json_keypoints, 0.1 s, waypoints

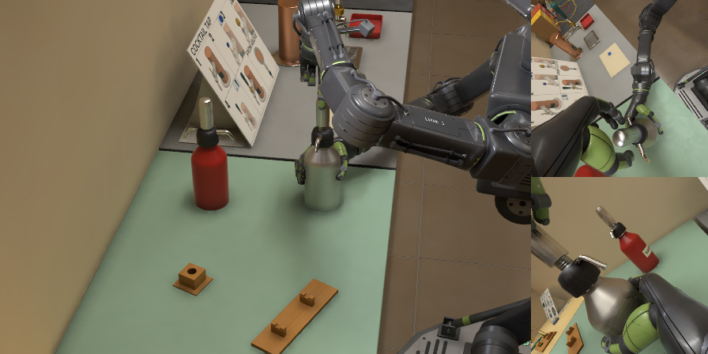R 440 104 89, -12 98 -14, 99 12 1, 66, tips 16 6 124, 21 87 125, 4 87 125, -13 88 121, -27 95 107. L 442 87 268, -6 31 -95, -16 94 32, 43, tips 15 -18 124, 24 -75 126, 6 -76 125, -10 -40 65, -22 -40 58. Base. Camera 25 1679 1226, 27 -77 -57, -95 -31 -2
{"right": {"points": [454.6, -13.7, 105.2, 397.3, 99.0, 88.7, 482.6, 109.6, 89.3], "thumb": [15.7, 6.0, 123.7], "index": [21.4, 87.0, 125.3], "middle": [4.0, 86.9, 125.0], "ring": [-12.7, 88.4, 121.2], "little": [-27.5, 94.6, 107.2]}, "left": {"points": [448.8, 49.3, 382.4, 436.9, 115.8, 278.4, 447.0, 57.2, 258.6], "thumb": [15.0, -17.8, 124.3], "index": [23.5, -75.4, 125.7], "middle": [5.9, -75.6, 125.0], "ring": [-9.9, -40.4, 65.2], "little": [-22.0, -39.8, 58.4]}, "base": [0.0, 0.0, 0.000]}

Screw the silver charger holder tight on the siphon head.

{"right": {"points": [454.4, -14.3, 105.8, 404.3, 99.3, 89.3, 475.3, 108.0, 89.3], "thumb": [16.7, 53.1, 113.7], "index": [20.8, 64.0, 124.2], "middle": [4.6, 74.6, 123.3], "ring": [-11.7, 80.5, 120.8], "little": [-26.7, 91.7, 108.6]}, "left": {"points": [472.3, 62.4, 382.4, 420.0, 104.6, 278.2, 466.4, 67.3, 258.6], "thumb": [14.7, -17.9, 124.4], "index": [23.6, -75.3, 125.7], "middle": [5.9, -75.8, 124.0], "ring": [-9.9, -40.4, 65.9], "little": [-20.8, -39.8, 59.0]}, "base": [-0.5, -0.4, 0.000]}
